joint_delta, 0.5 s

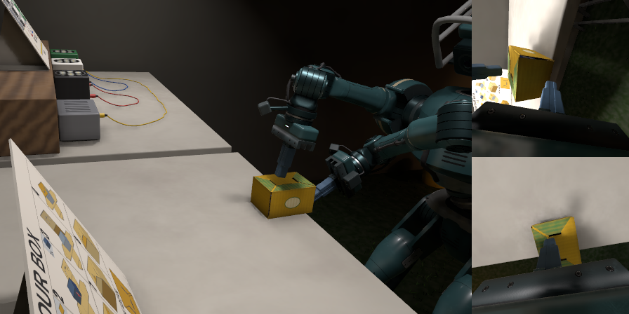R joints 104 9 -89 64 91 -91 -126, 574 -22 98, 21 0 -98, 2 -100 0, 0. L joints 109 2 -115 116 -136 88 34, 465 -34 17, 85 0 -53, -53 -1 -85, 0. Torso joints 256. Base. Camera 1059 760 474, -40 -85 -36, -92 39 9

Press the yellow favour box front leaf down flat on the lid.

R498507487557497518550500 L499499499499499500501501 T501 B500500500
